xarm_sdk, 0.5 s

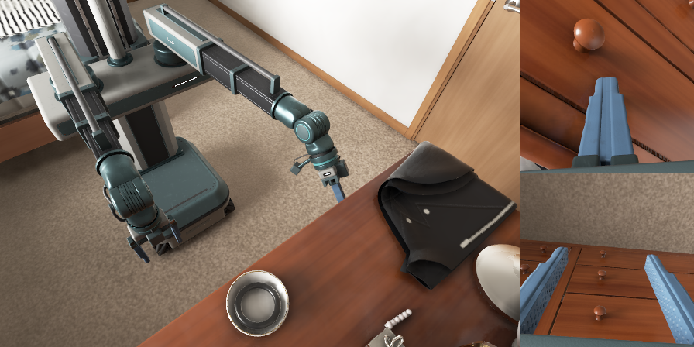R 643 -191 12, 0 0 -100, 0 100 0, 80. L 871 232 80, 70 1 -71, -48 74 -47, 0. Camera 1051 -184 744, -49 37 -79, 60 80 1
right.set_servo_cartesian([643.3, -191.0, 12.0, -180.0, -0.1, 180.0])
right.set_gripper_position(850)
left.set_servo_cartesian([870.8, 232.0, 80.2, -146.6, 31.4, -127.9])
left.set_gripper_position(0)

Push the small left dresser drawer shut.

right.set_servo_cartesian([643.7, -190.8, 11.7, -180.0, -0.1, 180.0])
left.set_servo_cartesian([834.6, 231.8, 80.7, -146.5, 31.4, -127.7])
left.set_gripper_position(425)
